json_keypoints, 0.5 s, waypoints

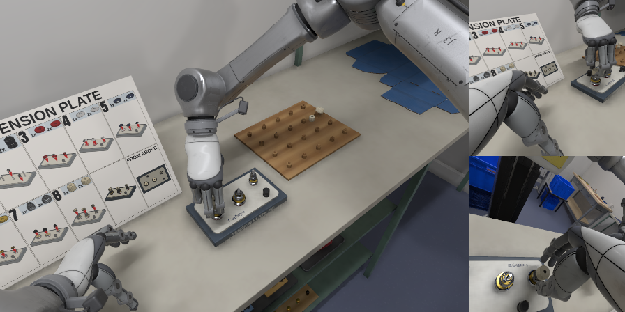R 547 -81 80, 0 0 -100, -76 65 0, 35, tips 14 25 134, 26 76 136, 7 77 135, -11 44 71. L 532 128 78, -6 -46 -89, -91 40 -15, 104, tips 9 10 133, 25 -112 135, 6 -113 135, -11 -113 131. Base. Camera 189 160 601, 56 -47 -68, -67 -74 -4
{"right": {"points": [546.9, -81.4, 199.6, 567.9, -98.8, 79.5, 525.8, -63.3, 79.6], "thumb": [14.4, 25.0, 133.8], "index": [26.0, 75.9, 135.5], "middle": [6.9, 76.6, 135.5], "ring": [-11.0, 43.8, 71.1]}, "left": {"points": [539.2, 182.3, 184.6, 476.3, 152.4, 69.0, 588.3, 103.0, 87.0], "thumb": [8.8, 9.9, 133.1], "index": [24.9, -112.5, 134.8], "middle": [6.5, -112.6, 135.3], "ring": [-11.4, -113.3, 131.3]}, "base": [0.0, 0.0, 0.000]}

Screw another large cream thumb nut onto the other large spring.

{"right": {"points": [546.7, -82.6, 231.0, 567.8, -100.1, 111.0, 525.5, -64.3, 111.1], "thumb": [14.6, 25.5, 133.7], "index": [26.0, 75.8, 135.6], "ring": [-11.0, 43.8, 71.2]}, "left": {"points": [539.1, 182.4, 184.6, 476.2, 152.4, 69.0, 588.1, 103.0, 87.0]}}
